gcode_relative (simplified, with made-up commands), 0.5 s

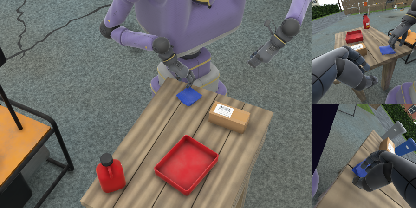R 262 -210 846, -3 -6 -100, 88 47 -6, 31, tips 27 25 106, 26 72 107, 7 72 107. L 410 45 939, -45 -23 -86, -48 88 1, 20, tips 27 -16 106, 26 -52 107, 7 -52 107. Camera 1289 -881 2112, -58 30 -75, 52 85 -6

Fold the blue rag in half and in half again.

T1 G91 G1 X17.5 Y-2.8 Z-0.9 A0.7 B-0.9 C18.6 S31.3
T2 G91 G1 X0.0 Y0.0 Z0.0 A0.0 B0.0 C0.0 S20.1
